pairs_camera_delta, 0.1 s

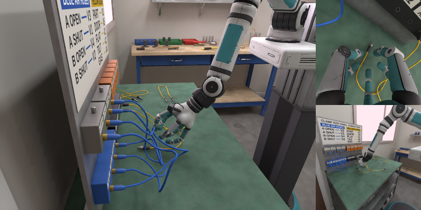R 21 108 772, -68 66 32, 22 -23 95, 50, tips 0 -33 147, 32 -10 146, 19 27 147, -19 27 147, -31 -10 147. Base. Camera 520, 1 -90 -45

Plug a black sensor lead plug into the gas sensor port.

position x=-7 y=+3 z=+2 grip=-1 thumb thumb_x=+0 thumb_y=+1 thumb_z=+0 index index_x=+0 index_y=+0 index_z=+0 middle middle_x=+0 middle_y=+0 middle_z=+0 ring ring_x=+0 ring_y=+0 ring_z=+0 little little_x=+0 little_y=+0 little_z=+0 | base forward=+0 left=+0 turn_left=+0.0
